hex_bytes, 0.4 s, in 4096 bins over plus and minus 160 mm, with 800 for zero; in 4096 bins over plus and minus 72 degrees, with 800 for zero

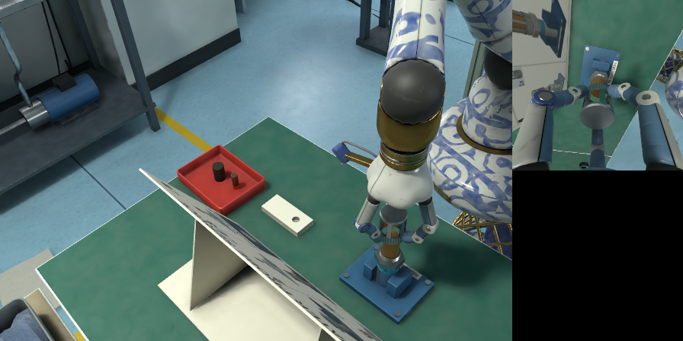R 146 614 492, 0 100 0, 91 0 41, 33, tips 0 -25 145, 21 12 145, -20 12 145. Camera 1616, -7 69 72, 100 10 0

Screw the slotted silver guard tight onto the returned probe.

7F981683B800800800DF9800800800800800800800800800
